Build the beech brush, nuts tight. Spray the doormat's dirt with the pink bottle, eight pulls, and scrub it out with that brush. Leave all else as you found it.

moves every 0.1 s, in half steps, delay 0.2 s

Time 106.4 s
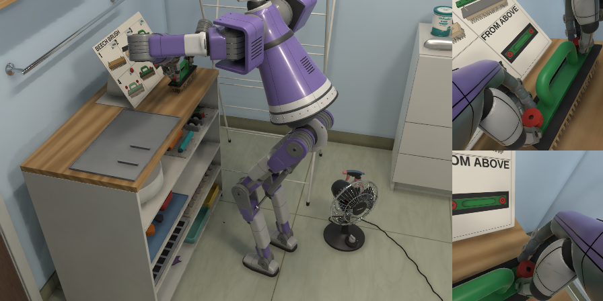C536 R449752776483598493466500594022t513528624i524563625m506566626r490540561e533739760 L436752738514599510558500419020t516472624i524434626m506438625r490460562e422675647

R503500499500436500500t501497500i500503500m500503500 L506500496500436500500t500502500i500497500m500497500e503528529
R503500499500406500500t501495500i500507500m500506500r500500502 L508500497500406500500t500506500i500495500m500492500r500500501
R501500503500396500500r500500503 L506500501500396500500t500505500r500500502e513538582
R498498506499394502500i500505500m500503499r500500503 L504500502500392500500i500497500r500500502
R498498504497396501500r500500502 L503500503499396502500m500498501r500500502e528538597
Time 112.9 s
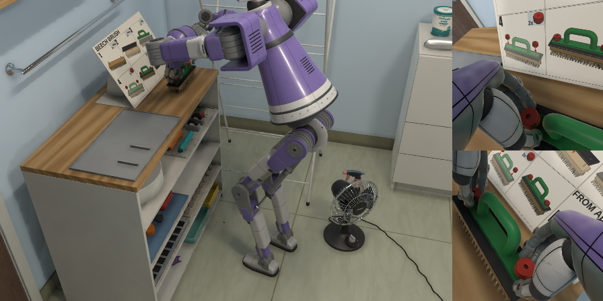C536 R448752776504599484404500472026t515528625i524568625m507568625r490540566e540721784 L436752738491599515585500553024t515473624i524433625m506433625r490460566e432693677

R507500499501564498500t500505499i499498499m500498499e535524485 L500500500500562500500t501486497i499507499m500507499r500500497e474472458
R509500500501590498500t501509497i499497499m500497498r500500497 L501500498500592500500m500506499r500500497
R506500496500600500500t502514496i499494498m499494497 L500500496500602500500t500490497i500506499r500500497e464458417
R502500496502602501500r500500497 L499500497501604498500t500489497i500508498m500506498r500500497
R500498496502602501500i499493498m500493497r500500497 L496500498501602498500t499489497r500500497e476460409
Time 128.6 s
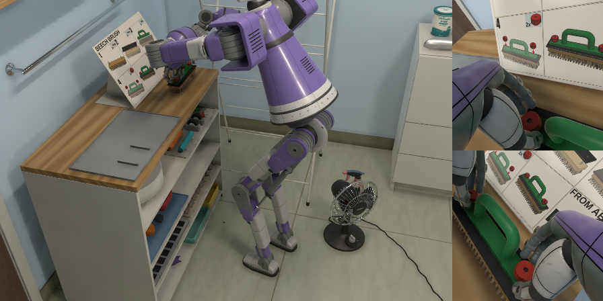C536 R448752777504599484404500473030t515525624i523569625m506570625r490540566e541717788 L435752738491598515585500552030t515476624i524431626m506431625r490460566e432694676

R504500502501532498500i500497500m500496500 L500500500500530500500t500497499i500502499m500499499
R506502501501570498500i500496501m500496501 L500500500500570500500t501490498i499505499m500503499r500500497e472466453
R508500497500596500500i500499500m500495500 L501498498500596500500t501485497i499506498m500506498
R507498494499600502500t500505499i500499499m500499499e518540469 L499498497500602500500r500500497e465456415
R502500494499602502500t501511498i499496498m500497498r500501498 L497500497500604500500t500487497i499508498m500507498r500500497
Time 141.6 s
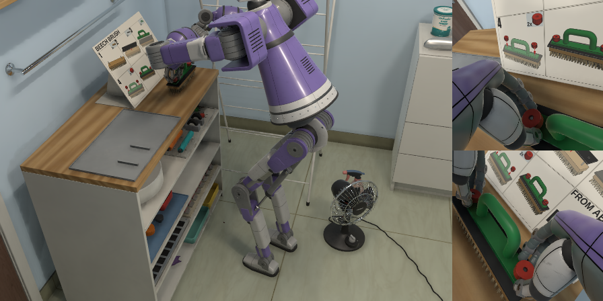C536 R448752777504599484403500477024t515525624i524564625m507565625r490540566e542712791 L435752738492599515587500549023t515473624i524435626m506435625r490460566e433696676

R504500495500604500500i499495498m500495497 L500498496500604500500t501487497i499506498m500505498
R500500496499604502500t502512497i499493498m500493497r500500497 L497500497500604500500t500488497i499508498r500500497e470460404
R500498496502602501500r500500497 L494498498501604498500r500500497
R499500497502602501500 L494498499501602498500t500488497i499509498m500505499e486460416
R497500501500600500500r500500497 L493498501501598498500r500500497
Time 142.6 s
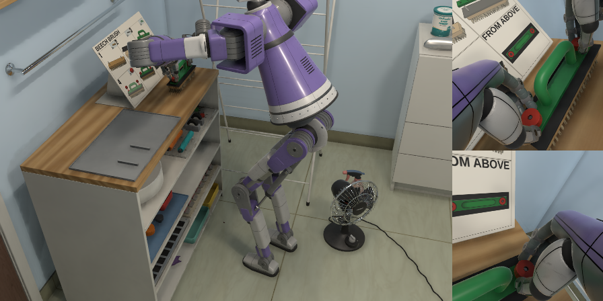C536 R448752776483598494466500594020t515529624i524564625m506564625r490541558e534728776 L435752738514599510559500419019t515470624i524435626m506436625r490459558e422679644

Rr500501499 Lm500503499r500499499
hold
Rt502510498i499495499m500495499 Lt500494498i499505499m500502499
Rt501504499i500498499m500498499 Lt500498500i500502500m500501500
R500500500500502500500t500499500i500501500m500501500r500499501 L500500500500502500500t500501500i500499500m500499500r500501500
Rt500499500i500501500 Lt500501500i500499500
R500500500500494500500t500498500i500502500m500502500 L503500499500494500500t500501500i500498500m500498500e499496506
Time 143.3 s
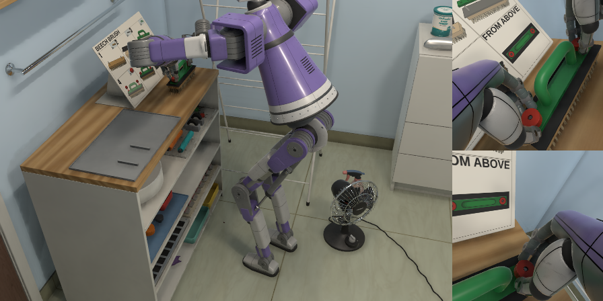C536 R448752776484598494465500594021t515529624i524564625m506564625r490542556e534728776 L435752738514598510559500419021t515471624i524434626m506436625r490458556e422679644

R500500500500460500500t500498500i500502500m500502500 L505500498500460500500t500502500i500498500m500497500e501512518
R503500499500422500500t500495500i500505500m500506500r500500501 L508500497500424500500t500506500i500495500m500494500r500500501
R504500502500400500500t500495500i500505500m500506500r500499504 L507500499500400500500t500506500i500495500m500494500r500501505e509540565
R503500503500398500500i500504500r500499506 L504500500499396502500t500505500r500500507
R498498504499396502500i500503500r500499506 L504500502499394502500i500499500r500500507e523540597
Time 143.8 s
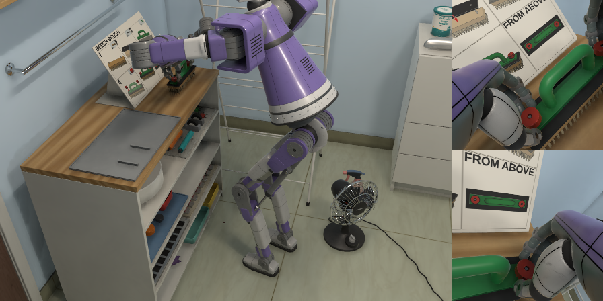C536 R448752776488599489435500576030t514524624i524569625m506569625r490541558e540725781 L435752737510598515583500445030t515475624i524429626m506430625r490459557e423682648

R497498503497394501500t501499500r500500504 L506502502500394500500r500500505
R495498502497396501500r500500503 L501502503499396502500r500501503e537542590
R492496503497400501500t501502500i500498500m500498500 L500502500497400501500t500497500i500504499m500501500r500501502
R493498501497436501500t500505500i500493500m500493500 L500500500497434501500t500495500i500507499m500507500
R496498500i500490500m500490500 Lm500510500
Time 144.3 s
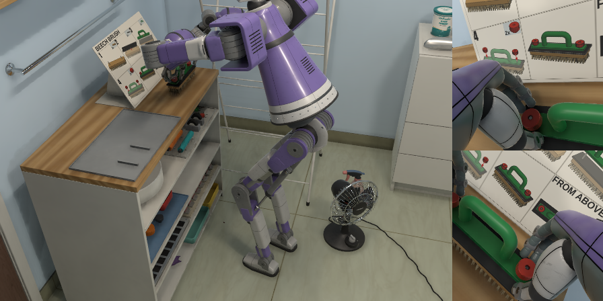C536 R448752777504599484401501484035t515522624i524572625m506572625r490540566e543712791 L435752738493598516591500542035t515478624i524428626m506427625r490460566e431694674

Rt500504500i500496500m500495500 Lt500496500m500504500
R500498500499506502500t500503500i500496500m500496500 L501500498500508500500t500496500i500503500m500504500
R504500502500540500500t500503500i500501500m500501500 L500500500500540500500t500501500i500503501
R507500499500576500500t500502500i500499500m500499500 L500500500500576500500e467464444
R508500497502596501500t501507498i499496498m500496498r500500498 L501500498500596500500t500495499i499500500r500500499
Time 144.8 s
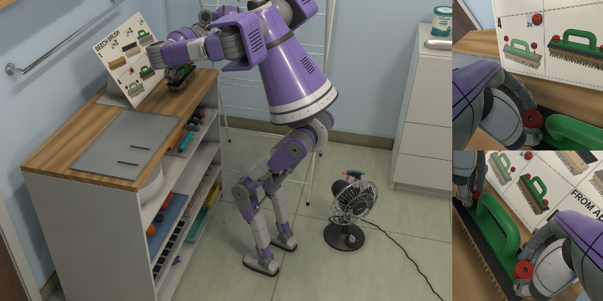C536 R448752777503598483401501484023t515527624i524565625m506564625r490540566e543712792 L435752738492598516591500543022t516473625i524435625m506436625r490460566e431695674

R504500495502602501500t501511497i499493498m500492497r500500497 L499500497500602500500t500488497i499503498m500503498r500500497e466456413
R501500494500604500500t502512496 L497500497498604499500t501484496i499505498m500504498
R498500495499602502500t502512497i499494499m499492498r500500497 L496500498501602498500t500487497m500504498r500500497e479460408
R497500497502604501500r500500497 L496500500501604498500i499509498m500506498r500500497
R496500498502600501500t502510498i499496499m500494498r500500498 L492498503501600498500t500491498i499507498m500505499
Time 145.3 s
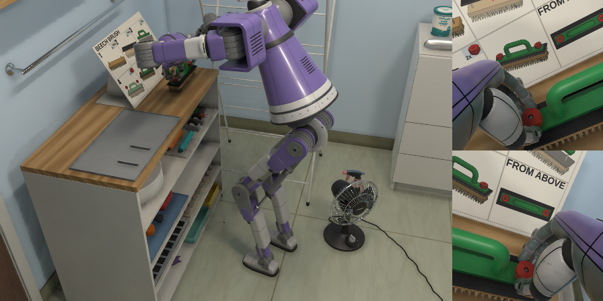C536 R448752776490598486420501560020t514529624i524563625m507564625r490540563e546717788 L435752737505599515593500464019t516470624i524434625m506437624r490460563e425686658

R498500499501566498500t501504499i500499499m501498499r500500501 L494498504501566498500t500497499i499503499m500502499r500500501e495468465
R498500499501530498500t500500499i500501500m501501500r500500502 L497498503503528499500t500500499i500499500m500499500
Rt500499500i500502500m500502500 Lt500501500i500498500m500498500
R500500500501494498500t500498500i500502500m500502500 L500500500501494498500t500501500i500497500m500497500
R503500499500460500500t501498500i500503500m500502499 L503500499500460500500t500502500i500497500m500497500
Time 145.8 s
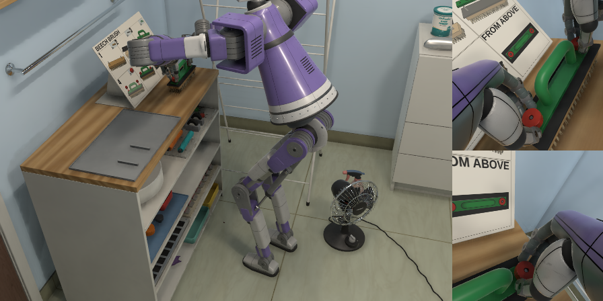C536 R448752776483598494466500594022t514527624i524563625m507565625r490540562e534726778 L435752738514599510558500419021t515472624i524434625m506437624r490460563e422678645

R503502499500422500500t501495500i500506500m500506499r500500501 L506500496500422500500t500504500i500495500m500493500e505534539
R504502502498400499500t501496500i500506500m500506499r500500502 L509500500500400500500t500505500r500500502
R501498503498396499500m500506500r500500502 L506500502500396500500e515538587
R498498504500394500500i500502501m500502501r500500502 L503502503499394502500t500503500m500498500r500500502
R498498504499396502500t500499501 L501500503499394502500e531540599
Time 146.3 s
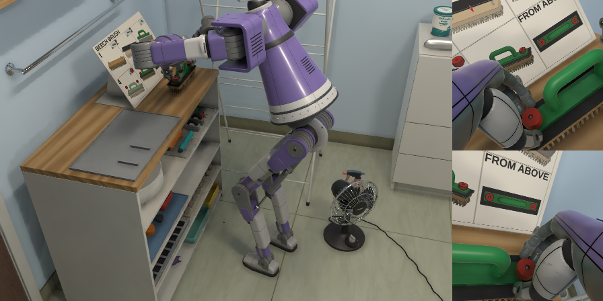C536 R448752776490599487422501562033t514522624i524570625m507571624r490540564e543721784 L436752737507598516592499461032t515476624i524428625m506429625r490460564e423684651

R496498505497396501500i500501500r500500501 L502500501499394502500r500500501
R491498505497402501500t500502501i500497500m500498500 L500500500497400501500t500498500i500502500m500501501
R491498500497436503500t501506500i500494500m500495500 L500500500497436501500t500496500i500508500m500507501e529524549
Ri500495500m500495500 Lt500495500i500510500m500509500
Rt500506500i500494500m500495500 Li500505500m500505500
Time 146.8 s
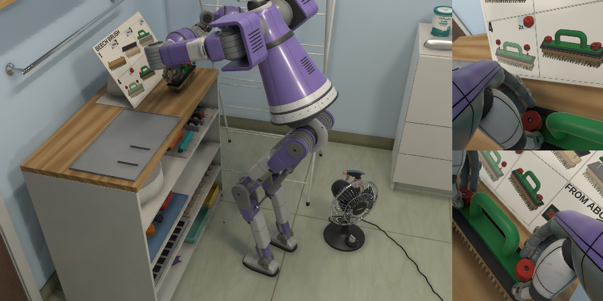C536 R448752777504599484403501478034t515522625i524570626m507572625r490540566e543711792 L435752738492598515588499548033t515477624i524429625m506429625r490460566e431695674

R500500500500506500500t500505500i500495500m500495500 L501500498500506500500t500500501i499500500m500500499
R502500501500540500500t500501500i500499500m500498500 L500500500500538500500t500496499i499500499m500501499r500500499
R507502499501576498500t501505498i499498499m500498499 L500500500500576500500t501491498i499504499m500504499r500500497e469468445
R508500497500596500500t501511497i499495498m499497498r500500497 L502500496500596500500t501485496i499507498m500507498
R506500496500602500500t501514496i499493498m499494498 L500500496500602500500t500488497i500507499r500500497e464456412
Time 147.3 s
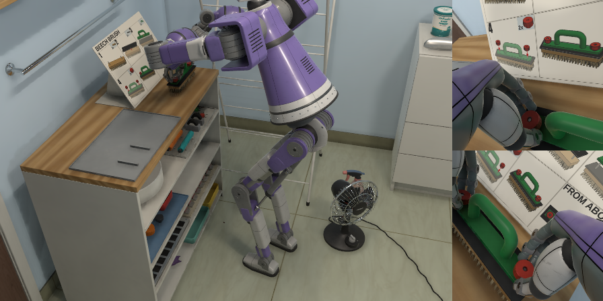C536 R448752777501599483400501500023t515528625i524565626m507565625r490540566e546711792 L435752738495599517596500528021t516473624i523436625m506436624r490460565e430693671

R502500496501604503500t501512497r500500497 L497500497500604500500t499488497m500506498r500500497
R499498497502604501500t502512497i499492498m500493498r500500497 L494500498501604498500i499507498e478458405
R496498498500604500500t503513497 L494500499499604497500r500500497
R496500500500598500500t502510497i499494498m500495498 L493500501501598498500t499491498i499506499m500505499
R497500501501568498500t501504499i499498499m500499499r500500501 L493498501503568499500t500496499i500502499m500502499r500499500e496468463
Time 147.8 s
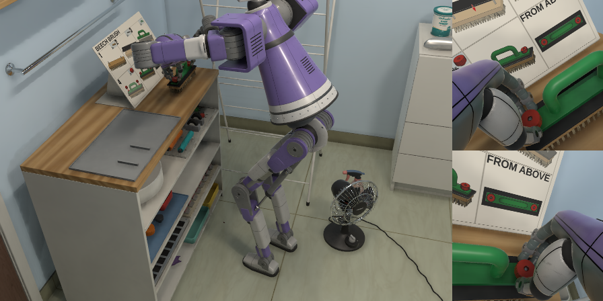C536 R448752776486598489439500579019t514529624i524563625m506564625r490540561e541722784 L435752738510599513580500440019t516471624i524437625m506437624r490460560e423682649

R500498500501530498500t499500500i500501500m500501500 L496498500502530501500t500501500i501499500m500499500r500500502
Rt500499500i500502500m500502500 L500500500500506500500i500498500m500498500
R502500501501496498500t500499500i500503500m500503500r500500501 L502500501500494500500t499502500i500498500m500498500
R500502500501460498500t500499499i500503500m500503500 L503502497501460498500t500502500i500498500m500497500
R501502498500422500500t500496499i500506500m500505500 L506502496500422500500t500505500i500494500m500494500e504536537
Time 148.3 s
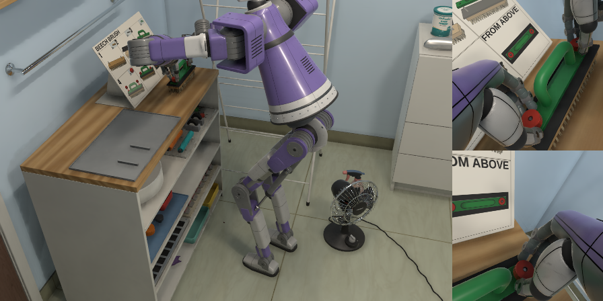C536 R448752776484598494465500594024t514527624i524565625m506566625r490540562e534725779 L435752738513599510560500420023t517473624i524434625m506435625r490460561e422678645

R504500502500402500500t501495500i500506500m500505500r500500502 L507500499500402500500t499505500i500494500m500494500r500500503
R503500503500396500500r500500503 L506498502500396500500i499495500m500495500r500500504e515538587
R498498504497394501500i499502500 L504500502500394500500i499498500
R497498503497396501500t501499500r500500502 L504502502499396502500r500500502e532540597
R494496504497396501500 L503500503499396502500t499500500
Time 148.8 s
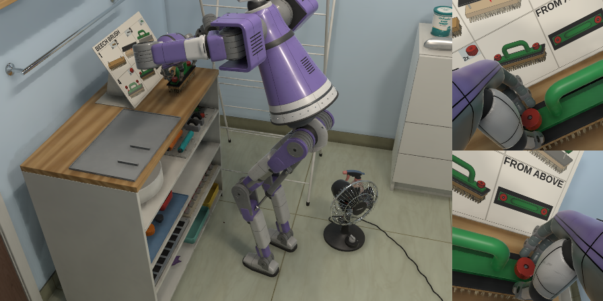C536 R448752776493599486412500547035t515523624i524572625m506572625r490540565e545718788 L436752737504598517598499479035t516478624i524427625m506429625r490460564e424686656

R490496502497402501500t500501500i500499500m500499500 L499500502497402501500t499498500i500502500m500501500r500500501
R491498500497432503500t500504500i500493500m500494500 L500502500497432501500t499493500i500507500m500506500
Rt500509500i500490500m500491500 L500500500t500498500i500503500m500501500
Rt500504500i500499500m500499500 Lt500495499i500502499m500502499r500500499
R501498498500504500500t500499500i500499500m500500501 L501500498500506500500t501491498i500503499m500503499r500500497e494490498
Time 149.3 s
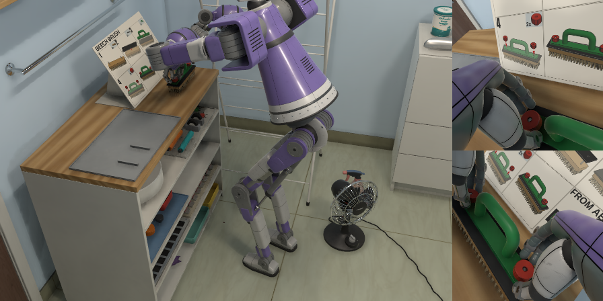C536 R447752777505598483404500473029t515524624i524569625m506568625r490540566e542709792 L435752738491598515585500552029t515475624i523431625m506431625r490460566e433697675

R504500500500534500500t500499500i500499500m500500501 L500500500500534500500t501486497i500506499m500507499e484480478
R506500501501570498500t501505499i500495499m500496499r500500499 L500500500500570500500m500506499r500500497
R508500497500594500500t501511498i499493499m500494498r500500497 L501500498500594500500t501490498i499506499m500505499r500500497e464462428
R504500495502602501500t501514496i499492498m500493497 L500500496500602500500i499507498
R503500497502604501500t501512497r500500497 L499500497499604497500t500490497i499508498m500505498r500500497e468456408
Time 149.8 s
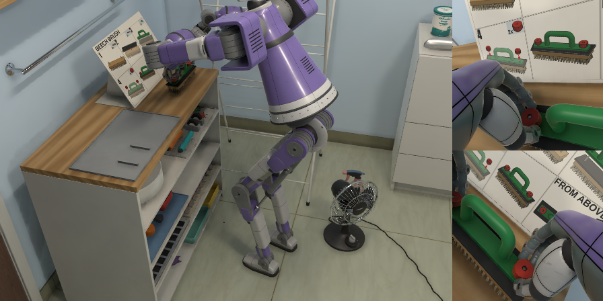C536 R448752776499599483401501514021t515529624i524565625m506564625r490540565e547711792 L435752738497598517599501514020t516469623i524433625m506434624r490460562e428691668

R500500496499602502500t502512497i499492498m500494498r500500497 L496498498499602497500r500500497
R497500497499604502500t503512497i499493498 L496498500501604498500m500505499e483458412
R496500498502602501500r500500497 L495500502501602498500t499489497r500499498
R498500499503574499500r500500497 L494498504503574499500
R498500499501534498500 L495498502503534499500
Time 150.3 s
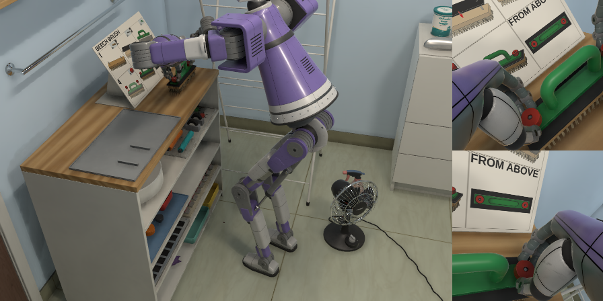C536 R448752776485598490444500583019t514529624i524563625m506564625r490540561e542720785 L435752737511599512577499436020t516469623i524434625m506435624r490460558e423683649

Rr500501498 Li499506499r500499499
Rt503510498i499495499m500496499r500501498 Lt500493498i499505499m500502499
Rt503508498i499496499 Lr500499499
Rr500501499 Lr499499499
Rr500502499e500516485 Lm500503499
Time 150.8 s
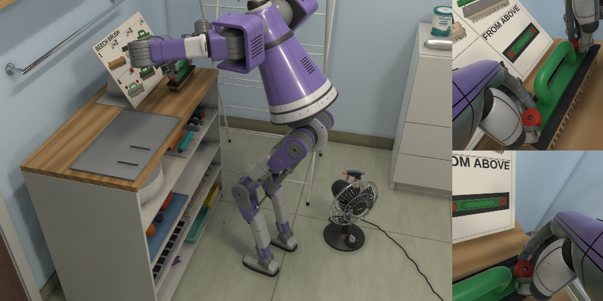C536 R448752776484598494465500594020t514529624i524564625m507564625r490541557e534724780 L434752738514599510559500419020t515470624i523434625m506435625r490458556e422679644

Re500538461
Rt503510498i499494498e498552440
Rt503511497m499495498e494552432
Rt503513497i499493498m499494498e492548429
Re488544423
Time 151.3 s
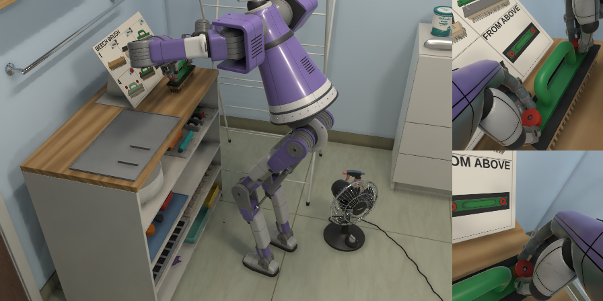C536 R448752776484598494465500594020t515529624i524564625m507564625r490543556e534730773 L434752738514599510559500419020t515470624i523434625m506435625r489457556e422679644

Re485538419
Re487526435
R500500500
hold
Rt502508498i498494499m500497499
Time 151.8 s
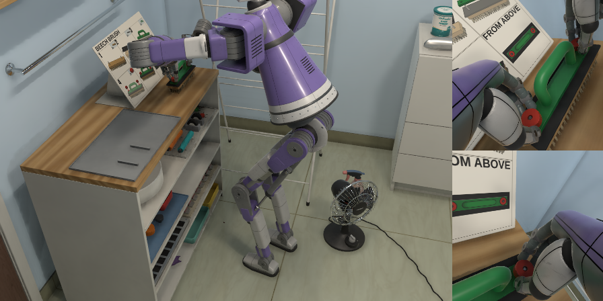C536 R448752776484598493465500594019t516530624i524564625m506563625r490543556e531741754 L434752738514598510559500419020t515470624i523434625m506435625r489457556e422679644

hold
Rt501507498i499495499 Lt501494499i500504499
R498500499500502500500t501503499i500498499m500499499 L499500502t500497500i500502500m500501500
R497500501t500501500i501500500m500501500e499496508 L497500501500502500500t500501500i500499500m500499500
Rt500499500i500501500e502494516 L497500501
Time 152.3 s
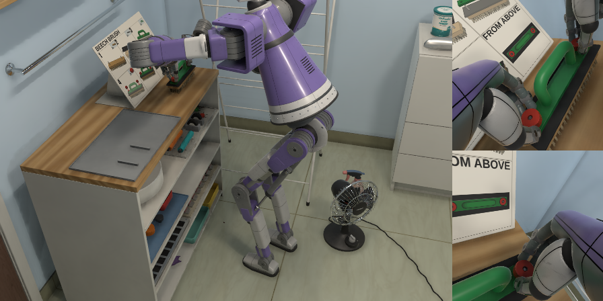C536 R447752776484598494466500594020t515529624i524564626m506563625r490543556e530741753 L434752738514599510559500419021t515471624i524434625m506435625r489457556e422679644

R497500501500496500500t500499500i500502500m500502500 L497500501500498500500t500501500i500498500m500498500
R500500500500464500500t500498500i500503500m500503500e527492533 L503500499500466500500t500502500i500497500m500497500e502512516
R501500498500426500500t501496500i500505500m500505500 L506500496500426500500t500504500i500495500m500495500
R504500502500402500500t500494500i500506500m500507500r500498505 L508500497500400500500i500497500e509540565
R501500503498396499500r500497506 L506500501499394502500t500504500i500498500r500502505
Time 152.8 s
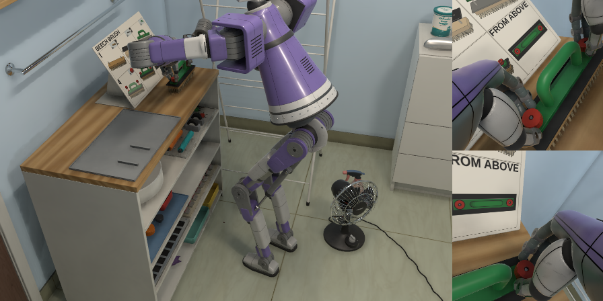C536 R447752776486599491444500583027t515526624i524568626m506567625r490543556e535739761 L434752737512598513576499436028t515474624i524430625m506431625r489457556e423682647

R500498504497394501500m501503500r500498508 L504500502499394502500m500498500r500501505e523538597
R498498506497396501500r500499506 L503500503499396502500t500502500i500499500r500500506
R496498505499394502500 L501500503499394502500r501501506e538540595
R492500503497398501500t500502500i499497499m500499500r500500502 L500502500499396502500t500499500i500502500m500501500r501501505
R492496503497432503500t500505500i499493499m500493500 L500500500499430502500t500496500i500505500m500506500
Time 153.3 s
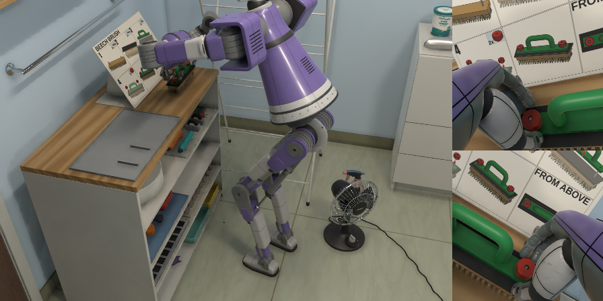C536 R448752776499599484401501513036t515521624i524572626m507573625r490540565e542731775 L435752738498598518599499515034t515478624i524428625m506428625r489458562e427690665

R494496499t500507500i500494500m500490500 Lm500510500
Rt500504500m500495500 Lt500496500i500505500m500504500
R501500498500504500500t500504500i500496500m500496500 L501500498500506500500t500497500i500505500m500504500
R504500502500534500500t500500499i500499500m500499500 L500500500500536500500t500501500i500502500m500500501
R508502501500574500500t500504499i499498499m500497499r500500499 L500500500500574500500t500497500m500502500e469466450
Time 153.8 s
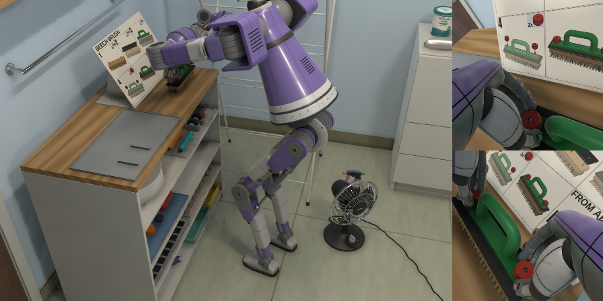C536 R447752777505598483404500474024t515527624i524566626m507565625r490540566e536724780 L435752738491598515585500552024t515474624i524434625m506435625r490459566e433696676

R510500498500596500500t501508498i499496499m499495498r500500497e537542464 L501498498500596500500t500492498i499502499m500503499r500500498
R505500493500602500500t501510498e515546450 L500498496500602500500t501485496i499507498m500508497r500500497
R501500494502604501500t502510498i500495499m500495498r500500497e489544441 L497500497500602500500t501487497
R500500496502602501500t503511497m500494498r500500497 L496500498500602500500i499509498r500500497
R499498497500604500500t503512497 L495498502501604498500r500500497e486460417
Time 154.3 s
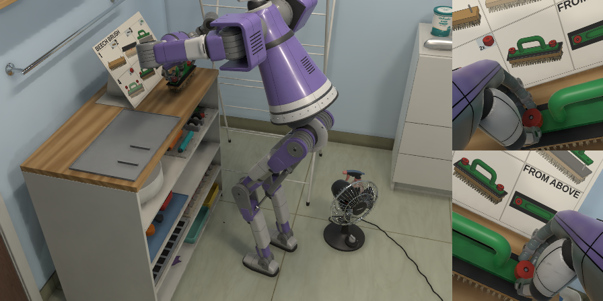C536 R448752776492598485414500550020t514528624i523563625m506564625r490540563e542734771 L435752737504599516597500475019t516470624i524435625m507438625r490459563e425687658

R496498498500602500500t503510498m500495498r500500498 L492498503501602498500t500491497i499507498m499505498
R496498500503570499500t501504499i499498499m500498499r500500501 L492498503501570498500t500496499i500503499m500502499r500500501
R496498498503534499500t500499500i499500500m500501500 L495498502503532499500t499500500i500499500m500499500r500500502
R499500502501508498500t499499500i500501500 Lt500501500i500498500m501498500
R500500500500496500500t500498500i500502500m500502500 L502500501500496500500t499501500i500498500m500497500
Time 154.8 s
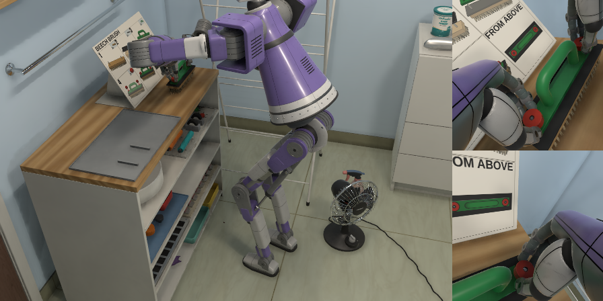C536 R447752777483598494466500594021t514528624i524564625m506564625r490540561e531739757 L434752738514599510558500419020t516472624i524435625m506438625r490459562e422679644

R501500498500464500500t500498500i500503500m500503500 L504500500500464500500t500502500i500498500m500497500e502514516
R503500499501426498500t500496500i500505500m500505500 L508502497500426500500t500504500i500496500m500495500
R504502502501402498500t501496500i500506500m500506500r500500502 L508500497500400500500t500505500i500495500m500493500r500500502e508540562
R503500503498394499500r500500503 L506500501500394500500r500500503
R498498504497394501500t501498500i500503500r500500503 L503500503499394502500m500496501e522538596
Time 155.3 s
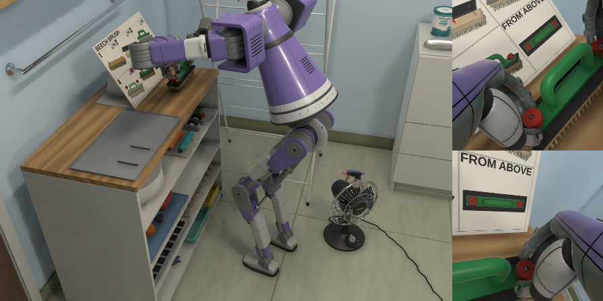C536 R448752776489599489430500571031t514524624i524569625m506570625r490540562e539737765 L435752737509598515587500451030t516476624i524430625m507432625r490459563e423684651

R496498505497394501500r500500502 L503502503499394502500t499501500
R494498504497396501500 L502500501499394502500r500500501e536540592
R492498503497398501500t501501500i500499500m500498500r500500501 L500500500499396502500t500499500i500502500m500502500
R493498501497428503500t501507500i500493500m500493500 L498500499499428502500t500496500i500505500m500506500
Rt501501500i500498500m500498500 Li500505500
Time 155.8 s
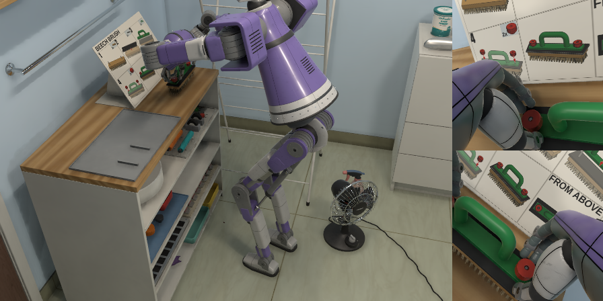C536 R447752777504599484401501486035t515522624i524572625m506572625r490540565e539725780 L434752738493598516591500541035t515478624i524428625m507428626r490459566e431695673

Rt500505499i500498499m500498499r500500499 Lt500496500i500505500m500505500
R501498498500506500500t500501500i500498500m500497500r499500500 L500498500500504500500t500501500i500506500m500505500
R503500499500536500500t500502500i500496500m500495500 L500500500500536500500t500499500i500501500m500501500
R506502501501574498500t500502501i500497501r500500501 L502500501500574500500t500495499i500502499m500502499r500500499e469466450
R508500497500596500500i500496500m500497500e537540466 L501500498500596500500t501487498i499505499m499505498r500500497
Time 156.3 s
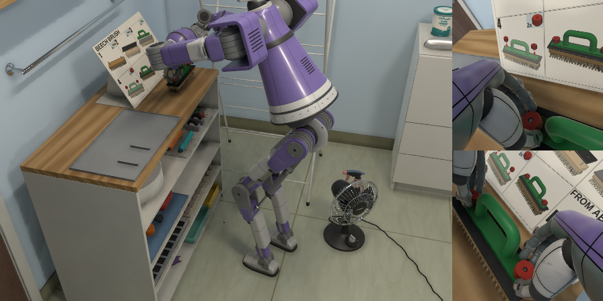C536 R447752777504598483403500477025t515527624i524567625m506567625r490540565e537724781 L434752738491598515587500550025t515476624i524436626m507436626r490459566e433697676

R506498496502602501500t500503500i500501500m500501500 L500498496500602500500t501485496i499507498m499507497
R502500496502602501500t500502499i500499499m500499499 L497498497498602499500t500487497r500500497
R500502496502602501500t501508498i499497499m500496498r500500498 L496500498498604499500t499488497i499509498m500506498r500500497e477460407
R497500497500604500500t502512497i499493499m500493498r500500497 L495500502501606498500
R498500499501600498500t502513497i499493499 L492498503501600498500t498488497i499508498r500500497e491456435
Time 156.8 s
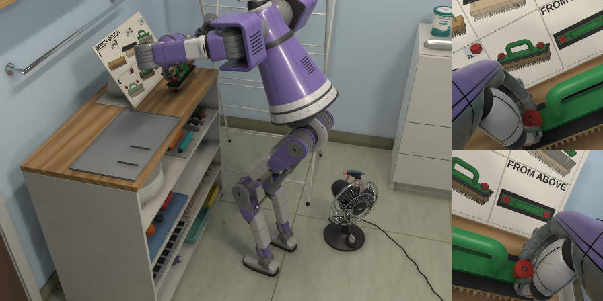C536 R448752777490598486419500559023t514528624i524565625m506565625r490540566e543733772 L435752738505599515594500466019t517471624i524436625m506438624r490459562e425688658

R497500501503572499500t502514496r500500497 L492498503503570499500
R498500499503530499500i499494498m499494498r500500497 L495498502503528499500r500499497
R499500502 L500500500501506498500
Rr500500497 L500498500
Lt496488496r500499498
